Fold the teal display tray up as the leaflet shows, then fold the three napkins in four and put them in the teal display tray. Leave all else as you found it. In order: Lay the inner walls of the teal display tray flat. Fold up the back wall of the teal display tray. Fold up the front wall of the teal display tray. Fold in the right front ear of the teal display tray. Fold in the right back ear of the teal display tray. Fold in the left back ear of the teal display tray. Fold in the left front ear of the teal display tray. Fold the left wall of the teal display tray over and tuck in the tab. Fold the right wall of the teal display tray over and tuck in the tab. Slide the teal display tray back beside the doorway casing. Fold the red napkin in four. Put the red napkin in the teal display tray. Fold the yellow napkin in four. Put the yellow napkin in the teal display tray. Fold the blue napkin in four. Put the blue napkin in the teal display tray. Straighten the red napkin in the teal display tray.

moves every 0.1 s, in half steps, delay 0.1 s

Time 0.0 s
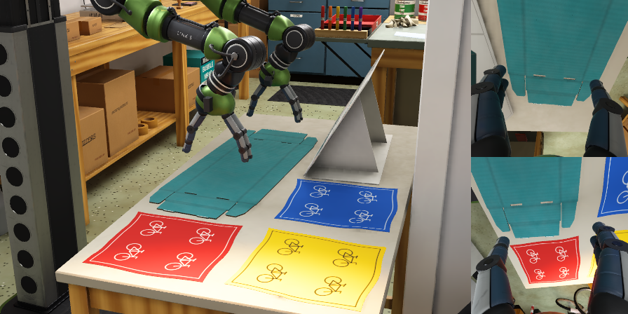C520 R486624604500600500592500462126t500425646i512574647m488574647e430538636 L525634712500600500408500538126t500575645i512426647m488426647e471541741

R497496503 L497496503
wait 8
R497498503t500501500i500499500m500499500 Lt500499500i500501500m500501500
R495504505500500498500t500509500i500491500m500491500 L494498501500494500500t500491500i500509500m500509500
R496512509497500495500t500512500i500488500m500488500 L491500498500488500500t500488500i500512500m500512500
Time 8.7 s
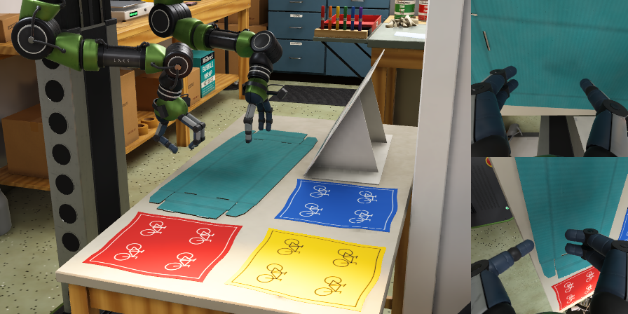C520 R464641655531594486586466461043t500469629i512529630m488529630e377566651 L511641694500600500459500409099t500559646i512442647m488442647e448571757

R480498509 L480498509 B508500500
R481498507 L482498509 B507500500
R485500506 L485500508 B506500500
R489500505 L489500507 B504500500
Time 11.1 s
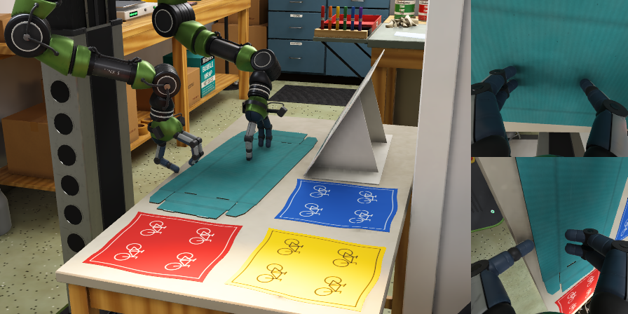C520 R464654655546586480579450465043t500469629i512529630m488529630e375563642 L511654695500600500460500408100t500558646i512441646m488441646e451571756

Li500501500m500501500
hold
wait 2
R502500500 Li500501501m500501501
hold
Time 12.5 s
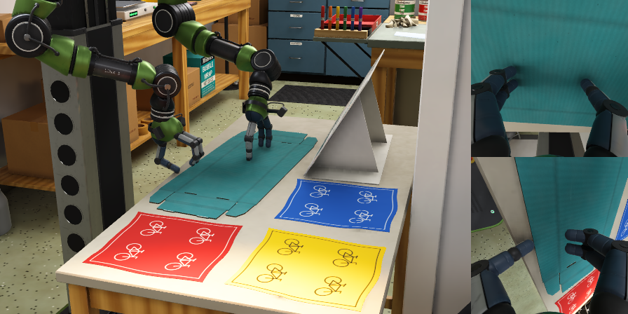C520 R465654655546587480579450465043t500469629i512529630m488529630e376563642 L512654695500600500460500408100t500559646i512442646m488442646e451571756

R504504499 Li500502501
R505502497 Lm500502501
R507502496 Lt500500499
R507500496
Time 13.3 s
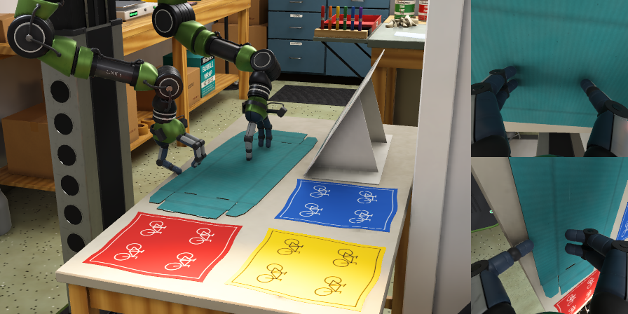C520 R466655654546587480579450465044t500469629i512529630m488529630e377564644 L511654695501600501460501408101t500559645i512441647m488441647e451571756

hold
Lt500500501
hold
hold
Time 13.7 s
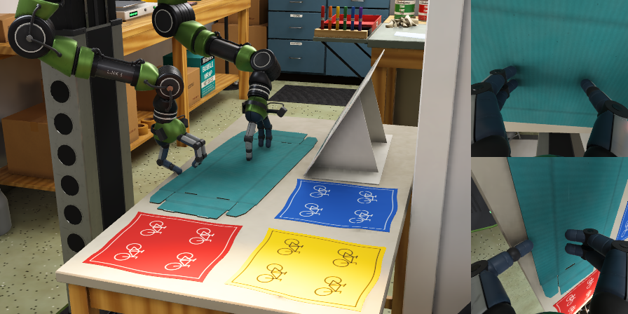C520 R466654654546587480579450465044t500468629i512529630m488529630e377564644 L512654695501600501460501408101t500559645i512441647m488441647e451571756

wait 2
R508502498 Li500503500m500503500
R510502498
R512502497t500502500
R512502497t500502501
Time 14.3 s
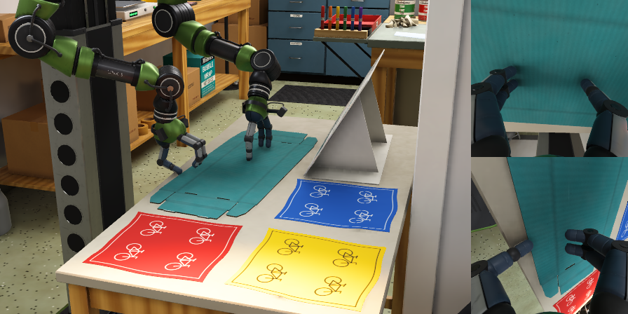C520 R467655654546587480580450465044t500468629i512529630m488529630e378564644 L512654695501600500460501408101t500560646i512442646m488442646e451571756

Lm500504501
Li500504501
Lt500499500
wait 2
R506500500
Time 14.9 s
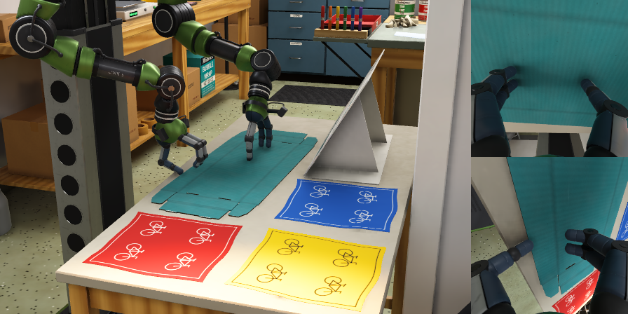C520 R467654654545587480580451465044t500469630i512529630m488529630e378564645 L512654695501600501460501408101t500560645i512441646m488442646e451571756

R504498501
R504496501t500502500
R504494501
R504492501t500503500
R504490501
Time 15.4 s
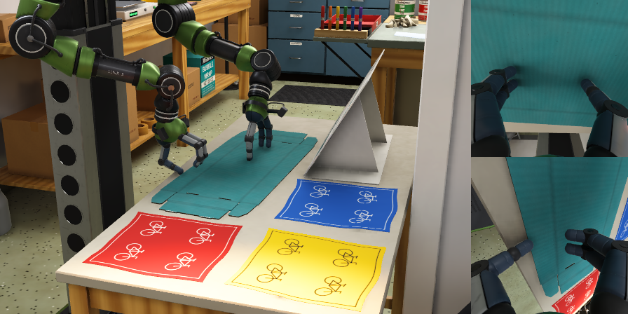C520 R467654654546587480580450465044t500468630i512529630m488529630e378564644 L512654695501600501460501408101t500560645i512442646m488442646e451571756

R504490501t500503499 Lt500498500
R502492500t500500499 Li500505501
R502492500
R502492500t500498500 Lt500498501
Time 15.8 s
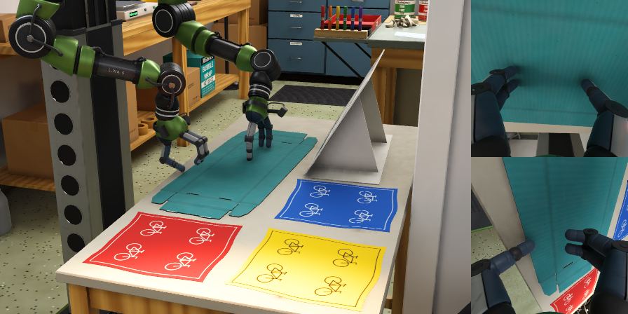C520 R468652654546587480579450465042t500471630i512529630m488529630e377564644 L512654695501600501460501408101t500560645i512442646m488442646e451571756

R502490500 Lm500505501
R502492500
R502494500
Lt500497501
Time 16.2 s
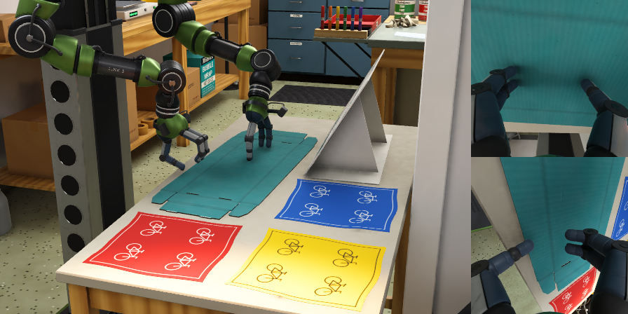C520 R468651653546586480579450465043t500469630i512529630m488529630e377564645 L512654695501600501460501408101t500560645i512442647m488442646e451571756

hold
hold
R500500502501500504500 L496512501
R501502504502500508500 L496514501
R502504508505500513500
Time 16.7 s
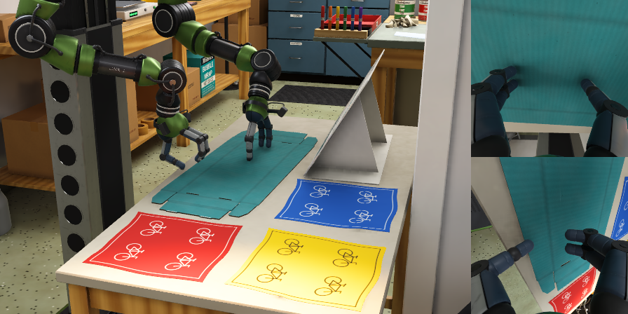C520 R468651654545587481580451465043t500469630i512529630m488529630e377564645 L512654695501600500460501408101t500560646i512442647m488442646e451571756

R502508510506500517500 L497516503t500497500
R502508510509498518500 Lm500505502
R500510510509498520500 Li500506501
R503508512509498520500
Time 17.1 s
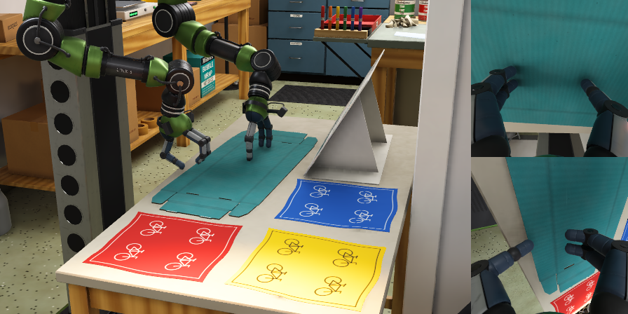C520 R468652655536592485585461464044t500469630i512529630m488529630e383566647 L512654695501600501460501408100t500559645i512442647m488441647e451571756

R503508514510500522500 L497516503
R503508514510500522500 Lt500497501
R503508512509500520500 Lm500506501
R500508510508500517500
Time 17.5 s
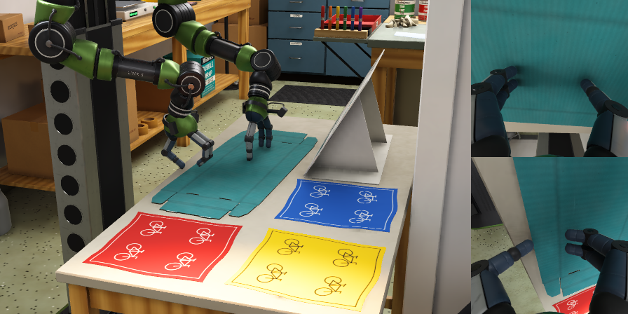C520 R468654658523597490589475462044t500469630i512529630m488529630e390568649 L512654695501600501460501408100t500559645i512442647m488441647e451571756

R501506506505500513500
R500510502
R500512500 Li500504501
R500514500
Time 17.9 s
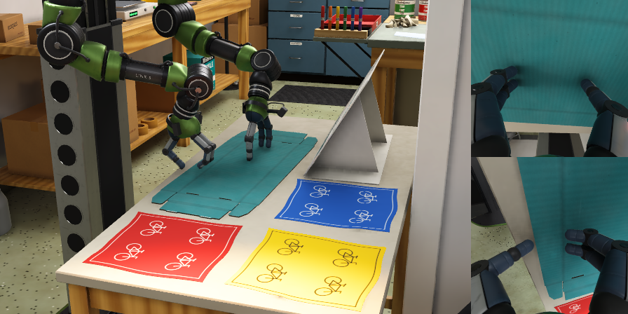C520 R468655659518598492590481462044t500469630i512529630m488529630e393569649 L512654695501600501460501408100t500559645i512443647m488442647e451571756

R502512500 Lm500506501
R504510499
R506506499
R508502498 Li500503501
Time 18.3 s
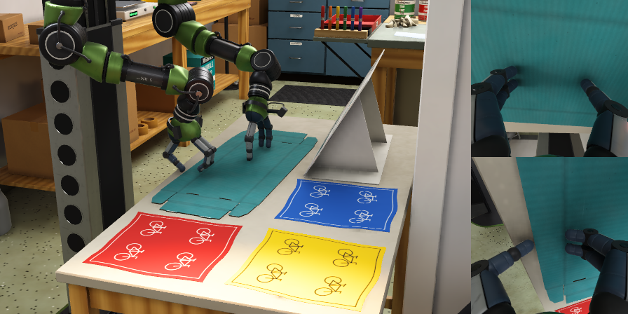C520 R468657658518598492590481462043t500469629i512529630m488529630e394569649 L512654695501600501460501408100t500559645i512443647m488442647e451571756

R509502496
R509502496
R509504496 Lt500496502m500507501
R509502496
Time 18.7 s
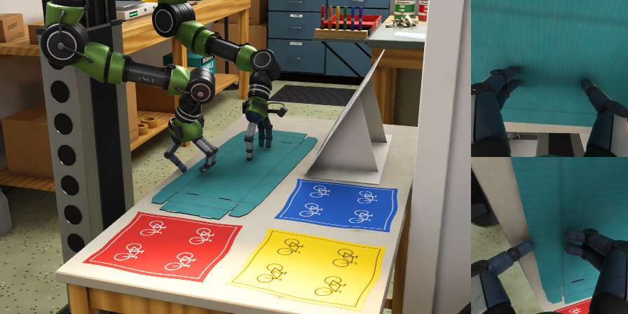C520 R469657658518598492590481462044t500469629i512529630m488529630e395569650 L512654695501600501460501408100t500559645i512443647m488441647e451571756

R509502496
R509502496
Lt500498501i500502501m500505501
R508504498t500502500 Lt500495501i500504501
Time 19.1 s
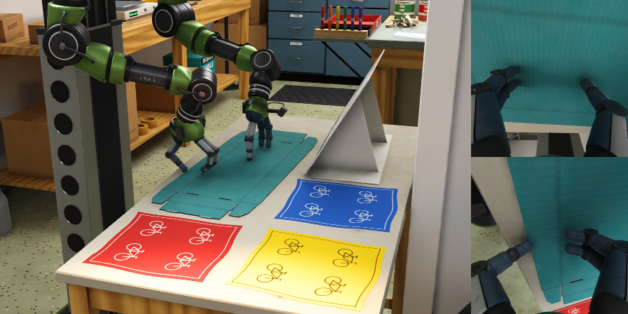C520 R470657658517598493590481462045t500467629i512529630m488529630e396569650 L512654695501600500460500408100t500559646i512443647m488442647e451571756

Lt500491501i500508501m500508501
Rt500503500 Lt500487501i500511501m500511501
Rt500504501
Li500510501
Lt500493500i500505501m500506501
R508502498t500504500 Lt500496500i500503501m500504501
R508500498t500505500 Lt500498500i500502500m500503500
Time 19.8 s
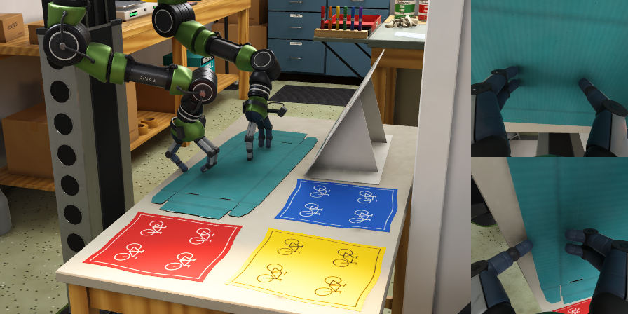C520 R470657658517598493591482462045t500468630i512529630m488529630e396570650 L512654694501600500460501408095t500556646i512444647m488443646e451571756

Lt500499500i500501500m500502500
R506498499 Lt500500501m500501500
R506498499t500505499 Li500500501
R508496498 Lt500501501m500500501
R508494498 Lt500501500i500499501
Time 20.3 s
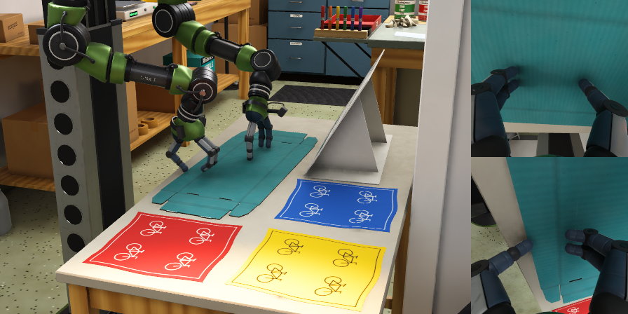C520 R470656657517598492590481462045t500468631i512529630m488529630e396570650 L512654694501600500460500408095t500556646i512444646m488443646e451571756

R508492498t500506498
R506490499
R506490499 Lt500502500i500499500
R504490499t500502499
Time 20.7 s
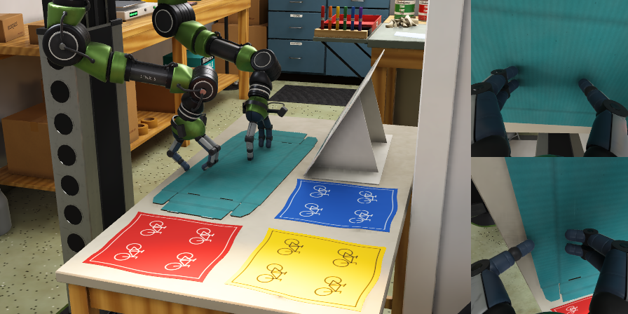C520 R471655657518598492590480462040t500473629i512529630m488529630e396569650 L512654694501600500461501408095t500556646i512444647m488443647e451571756

R502494500t500497500 Lm500499500
hold
R500498500
hold
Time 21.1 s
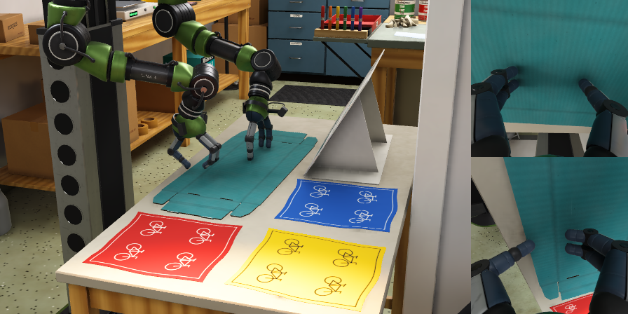C520 R472654657518598492590481462043t500470629i512529630m488529630e396569650 L512654694501600500461500408095t500556646i512444646m488443646e451571756

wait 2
R498498500500498498500
R494498500499498494500
R487496497495500489500
R482494494492500485500 L495514505
R478494493491500482500
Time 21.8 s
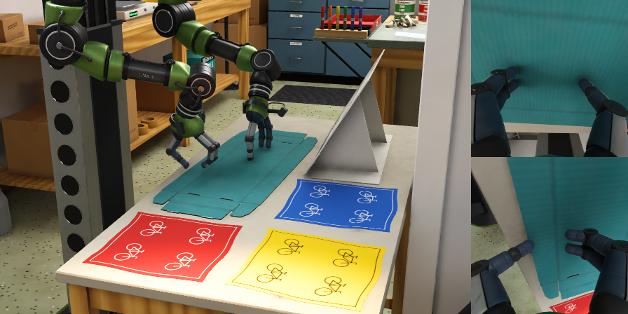C520 R471654657521597492590478462043t500470629i512529630m488529630e393569650 L512654694501600500461500408095t500556646i512444646m488443646e451571756

R476492494491498482500 L495512505
R474492494493500479500
R476490494493500481500 L495510503
R480492495494500483500
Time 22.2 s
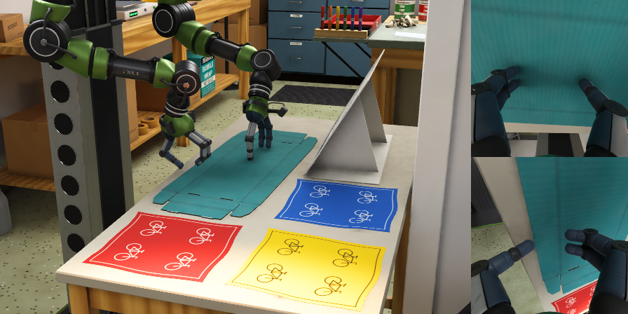C520 R466652655533594487586465464043t500470629i512529630m488529630e381565647 L512654694501600500460500408095t500557646i512444646m488444646e451571756

R487494497495500487500
R491498498
hold
hold
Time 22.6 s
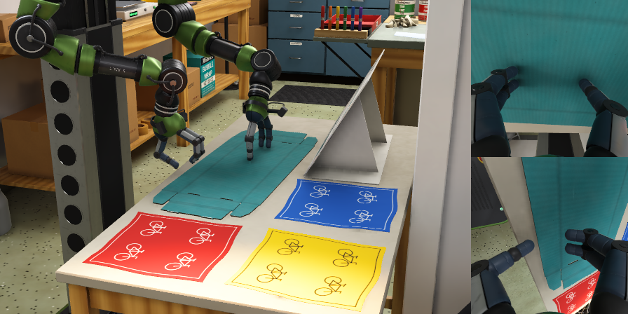C520 R464651654539591484584458465043t500470629i512529630m488529630e377564646 L512654694501600500460500408096t500557646i512444646m488443646e451571756

hold
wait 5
B496501501
B485503505
R499500502 L493508506 B469506510
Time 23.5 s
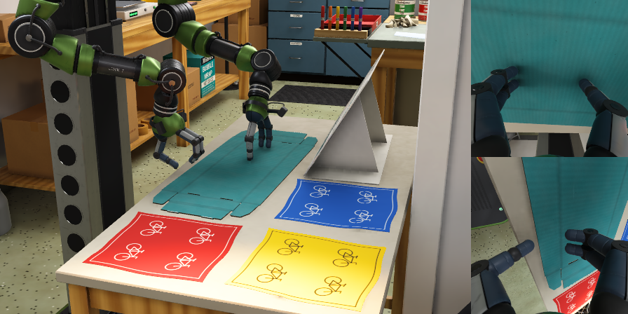C520 R464651655539591484584458465043t500470629i512529630m488529630e375564647 L512654695501600500460501408097t500557646i512444646m488443646e449571757

B455508514
B448510515
B448510515
B455508513
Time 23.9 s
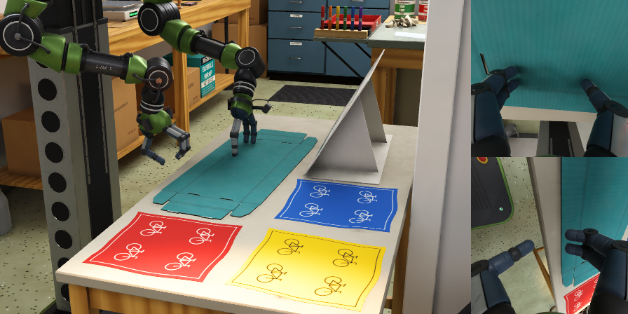C520 R452651665540591486585458468043t500470629i512529630m488529630e364563653 L498654707501600501463501407100t500560645i512443646m488442646e434571767

B468505510
B486502505
L511508492
Lt500501500i500499500
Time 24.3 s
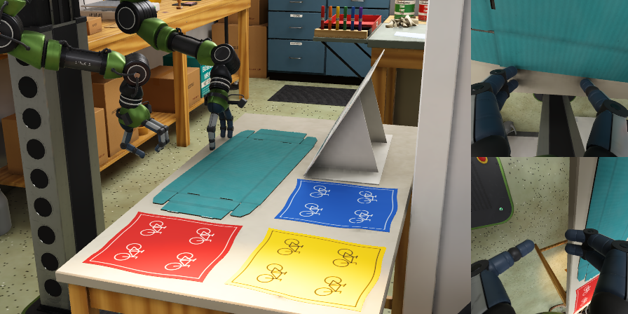C520 R440651675541590486585457471043t500470629i512529630m488529630e355564660 L484654719501600500466500406099t500559646i512443646m488442646e421571775

hold
Li500503501
Li500504502
Li500504502
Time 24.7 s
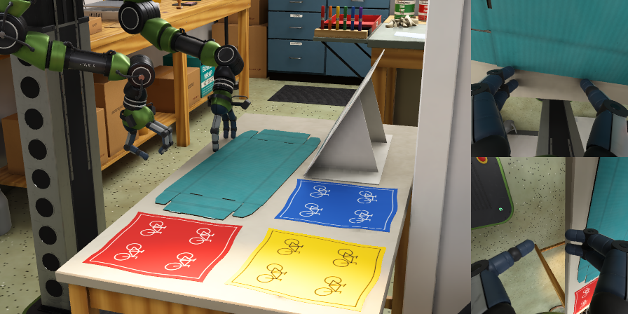C520 R442652674540591487586458471043t500470629i512529630m488529630e355564659 L487655717501600501466502406101t500559646i512439645m488442646e421571775

Li500504502
Li500504501
hold
Li500505501
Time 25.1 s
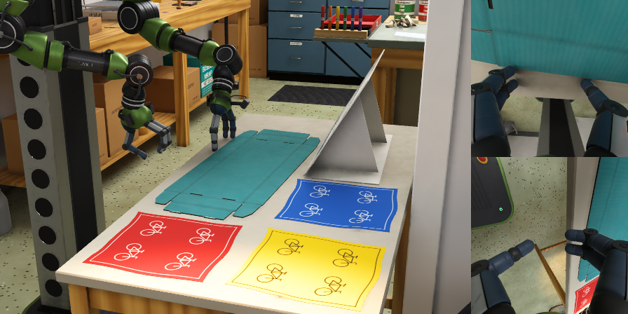C520 R441651674540591487586458471043t500470629i512529630m488529630e355564660 L486654717501600501466502406101t500559646i512440646m488442646e422571775

hold
Li500506502
R502494498500498500500 L500494500500500500500
R508484490501494504500 L500484500i500506502
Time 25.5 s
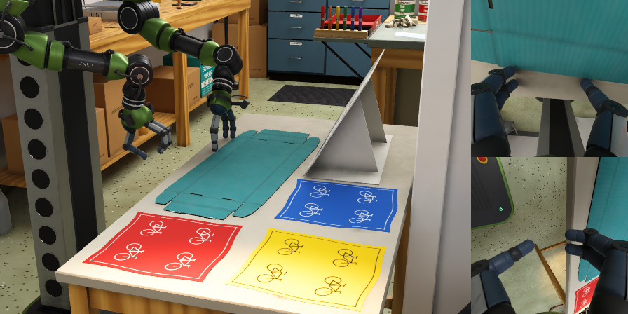C520 R441651674540591487586458471043t500470629i512529630m488529630e355564660 L486654717501600502466502406101t500559646i512440646m488442646e421571775

R517472479501486506500 L505470503i500506501
R529460466499476508500 L516458509500500498500i500500499
R536462453497468507500 L531458517499500496500i500497499
R544474441493464505500 L549470522499500492500
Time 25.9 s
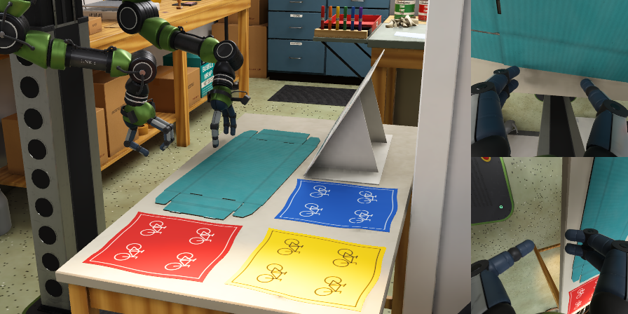C520 R445646670538592491590461479043t500470629i512529630m488529630e357565665 L488649718502600502466502406098t500559646i512446647m488442646e421571775

R545492433490464502500 L560484526500500490500
R546502429488462500500 L566492529500500490500
R544506427486462501500 L566496531502500489500
R544506429486462499500 L566496531502500489500
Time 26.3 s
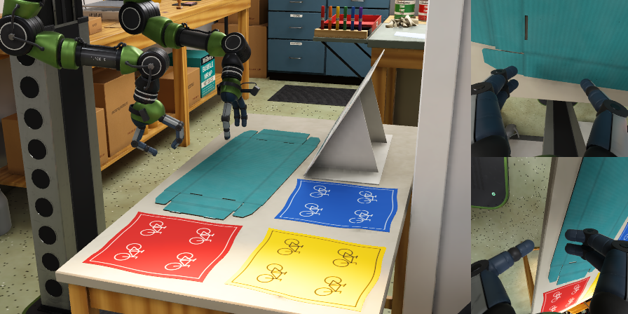C520 R452644660538592495592461498043t500470629i512529630m488529630e363567669 L497647722507600502466504406099t500559646i512443647m488442646e423571773

R544506429486462499500 L566496531502502487500
R545506431487462498500 L566496531500502488500
R544506429487462498500 L566498531500500488500
R546504431487462498500 L565498531500500490500
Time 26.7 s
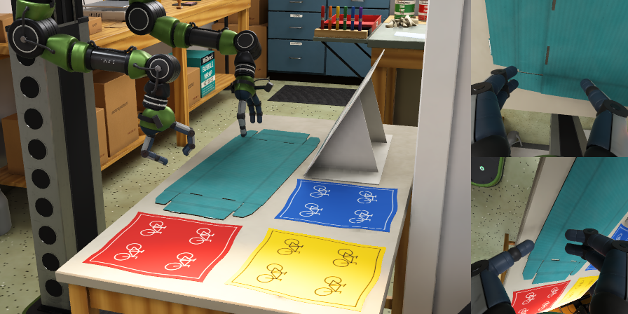C520 R461646647540592498589462525043t500470629i512529630m488529630e373569672 L510646728514599502466506406099t500559646i512443647m488442646e429571771

R546504429486462499500 L565498531502500489500
R546504431486462499500 L565496533502500489500
R545502431487462498500 L566494531502500487500
R545502431487462498500 L565494531500500488500
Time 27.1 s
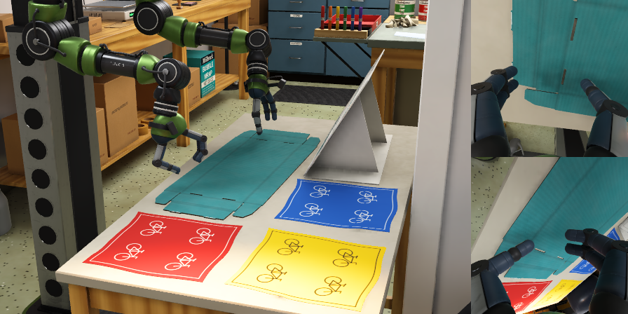C520 R468647636541591500581463545043t500470629i512529630m488529630e380570671 L520646733519598502466509406099t500559646i512443647m488442646e434571770

R544502429487462498500 L564494529500500488500
R544504429487462498500 L564496529500500488500
R544504427487464498500 L566496529502500487500
R544506427486464499500 L566498531502500487500
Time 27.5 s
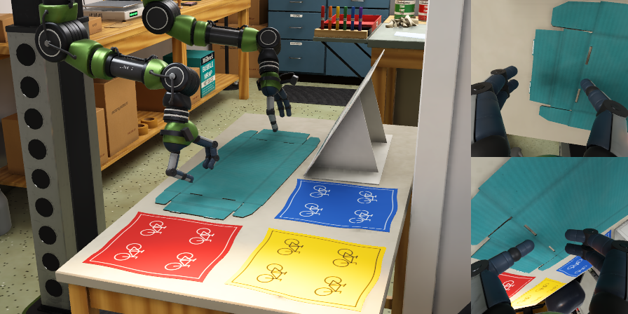C520 R476647624542591504568466565043t500470629i512529630m488529630e389571668 L532645738526597502467511406099t500559646i512443647m488442646e441570769

R544506427486462499500 L565496531502502489500
R544504429487462498500 L565496531500502490500
R544502429487462498500 L565496531500500490500
R544504427487464498500 L565500531500500488500
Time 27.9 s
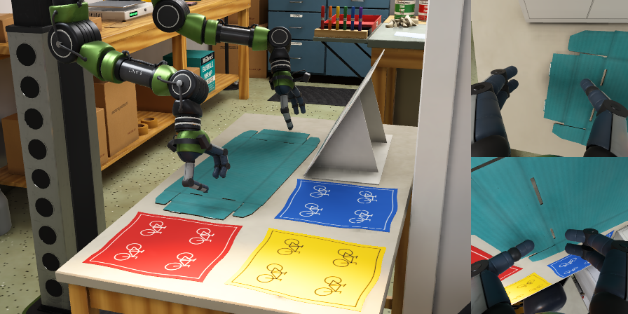C520 R486649610541591507549471582043t500470629i512529630m488529630e400570662 L545645744532595503467514407099t500559646i512443647m488442646e451568769

R544510429487466498500 L563510525500500490500
R545522431490474500500 L558524518
R540530440494482499500 L551532511501500496500
R532534454 L538532507
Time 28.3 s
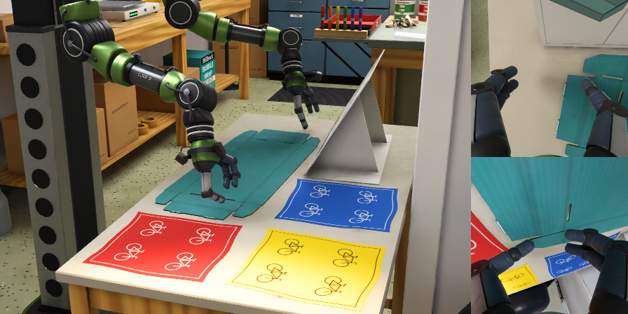C520 R493651600540591509533476591043t500470629i512529630m488529630e408569656 L555647748537593503468516407099t500559646i512443647m488442646e458566769

R519526472 L523524504
R508514486
hold
hold
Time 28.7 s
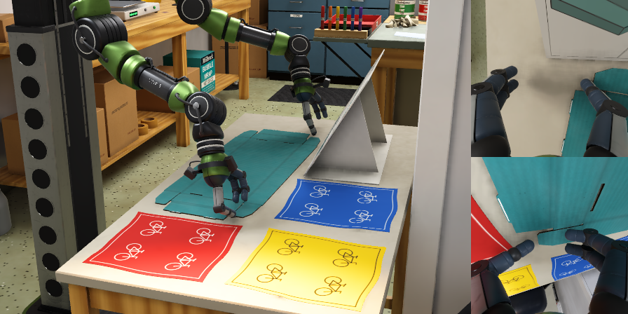C520 R498656593540591510529477593043t500470629i512529630m488529630e415566650 L561651749538592503468517407099t500559646i512443647m488442646e465563769

hold
hold
L500500500
hold
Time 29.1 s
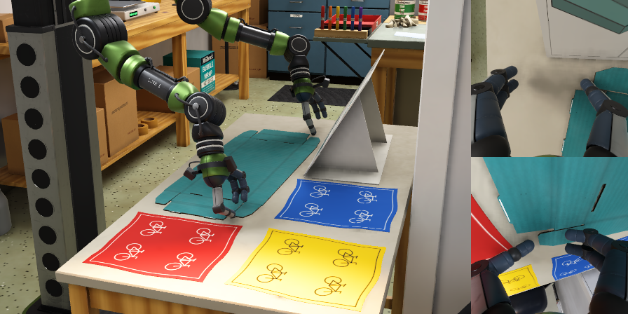C520 R497656593540591510530477593043t500470629i512529630m488529630e415566650 L560651749538592503468517407099t500559646i512443647m488442646e465563769

hold
R498496500
hold
hold
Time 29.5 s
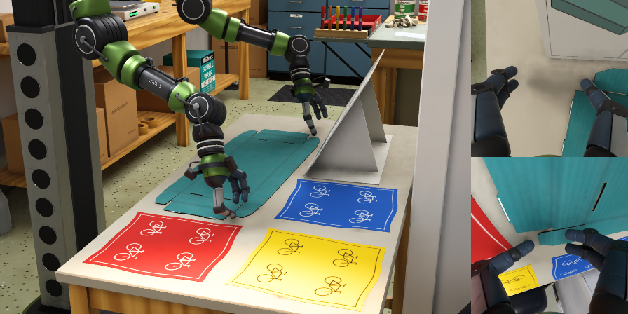C520 R498656593540591510530477593043t500470629i512529630m488529630e415566650 L561652749538592503468517407099t500559646i512443647m488442646e466563769

L498498500
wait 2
R498502502 L498502500
R499504504 L496504501
R497506505 L494508501
